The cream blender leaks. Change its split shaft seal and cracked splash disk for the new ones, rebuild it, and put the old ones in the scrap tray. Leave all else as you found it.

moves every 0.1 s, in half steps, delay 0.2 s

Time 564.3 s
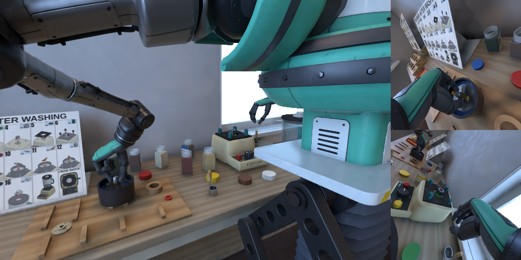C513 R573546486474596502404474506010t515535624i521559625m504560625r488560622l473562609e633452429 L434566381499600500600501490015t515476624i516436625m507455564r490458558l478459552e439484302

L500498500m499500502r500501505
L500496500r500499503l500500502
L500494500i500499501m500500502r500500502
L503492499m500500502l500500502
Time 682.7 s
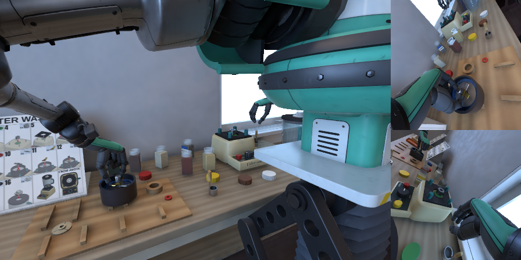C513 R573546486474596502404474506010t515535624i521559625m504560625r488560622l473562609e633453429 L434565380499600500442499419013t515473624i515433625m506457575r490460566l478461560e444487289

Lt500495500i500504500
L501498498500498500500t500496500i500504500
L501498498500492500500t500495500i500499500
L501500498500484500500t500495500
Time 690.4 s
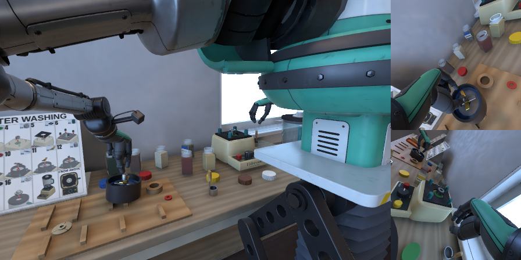C513 R573546486474596502404474506010t515535624i521559625m504560625r488560622l473562609e633453429 L441560387500600500492500400013t515473624i516434625m506456574r490460566l479461559e448490283

L513502514500534500500
L513506514500534500500e472454544
L515510513501536498500e466426559
L511514512501534498500e465400583
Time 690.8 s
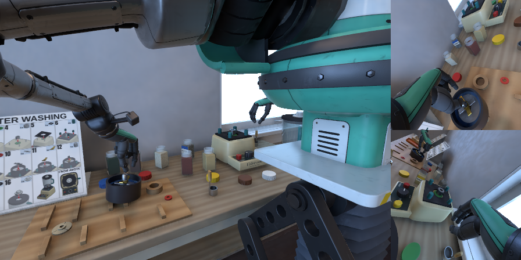C513 R573546486474596502404474506010t515535624i521559625m504560625r488560622l473562609e633453429 L444561390499600499468499405013t515473624i516434625m506456574r490460566l479461559e443483290

L506520512500532500500e473414588
L506520512500530500500
L509518511500526500500
L507512507501518498500
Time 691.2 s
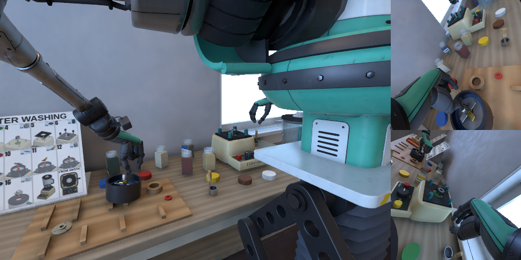C513 R573547486474597502404474506010t515535624i521559625m504560625r488560622l473562609e634453428 L446565392499600499447499415013t515473624i516434625m506456574r490460566l479461559e437467306

L505506503501512498500
hold
L502500501500502500500
hold
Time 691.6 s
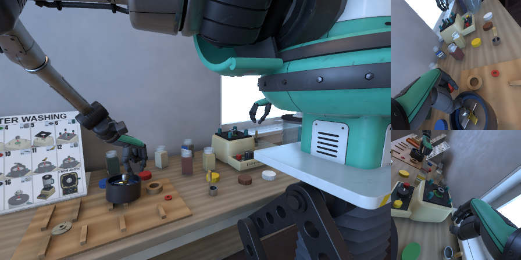C513 R573546486474596502404474506010t515535624i521559625m504560625r488560622l473562609e634453428 L447566393500600500439500421013t515473624i516434625m506456574r490460566l479461559e437467310

hold
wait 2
L500504500
L500508500
L500510500
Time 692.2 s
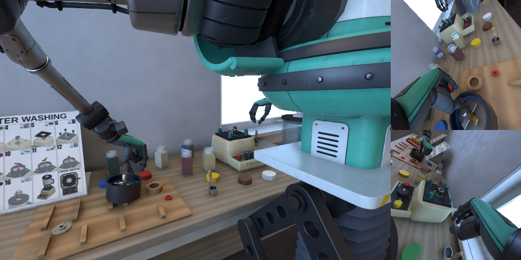C513 R573546486474596502404474506010t515535624i521559625m504560625r488560622l473562609e634453428 L447567394500600500439500421013t515473624i516434625m506456574r490460566l479461559e436467311

L502510501
L503510499
L501510498
L500510500
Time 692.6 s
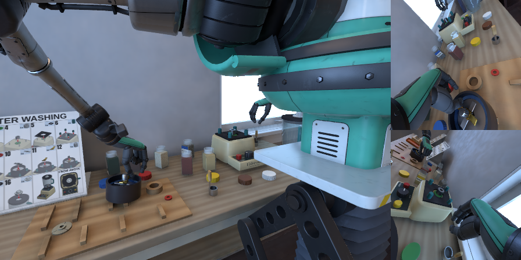C513 R573546486474596502404474506010t515535624i521559625m504560625r488560622l473562609e634453428 L447569394500600500439500421013t515473624i516434625m506456574r490460566l479461559e436468312

L502510501
L502508501
L500506500
hold
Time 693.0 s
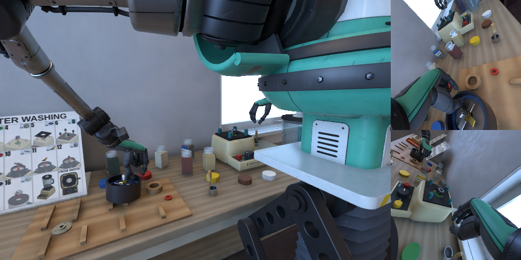C513 R573546486474596502404474506010t515535624i521559625m504560625r488560622l473562609e634453428 L447571394500600499439500421013t515473624i516434625m506456574r490460566l479461559e436468314

hold
hold
Lt500495500i500504500
hold
Lt500495500i500504500
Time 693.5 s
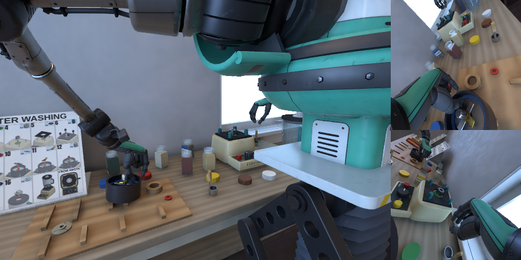C513 R573546486474596502404474506010t515535624i521559625m504560625r488560622l473562609e634453428 L447571394500600500439500421012t515472624i516434625m506456574r490460566l479461559e436469314

Lt500496500i500504500
Lt500496500i500504500
Lt500496500i500505500
Lt500496500i501505500
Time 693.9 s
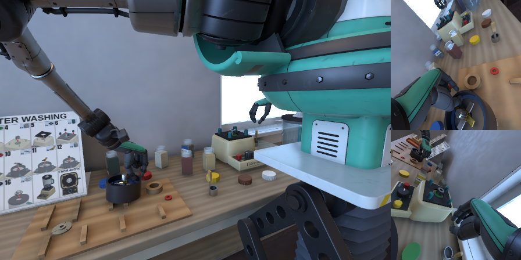C513 R573546486474596502404474506010t515535624i521559625m504560625r488560622l473562609e634453428 L447571394500600500439500421002t515465624i516440625m506456574r490460566l479461559e436469314

Lt500501500i501505500
Lt500501500i501505500
Lt500498500
Lt501490497i501507497m500501499r500500499l500500499
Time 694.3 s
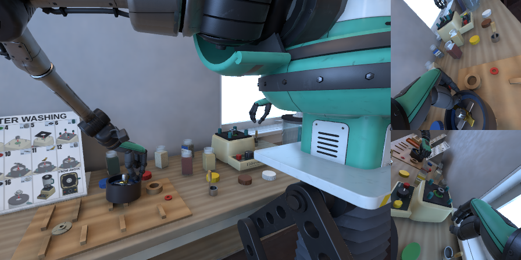C513 R573546486474596502404474506010t515535624i521559625m504560625r488560622l473562609e634453428 L447571394500600500439500421000t515465625i517446626m506456574r490460566l479461559e436469314

Lt501483494i502514493m500500497r500500497l500500497
Lt502479492i503518491l501500497
Lm500500497r500500497
Lm500500497r500500497l501499498
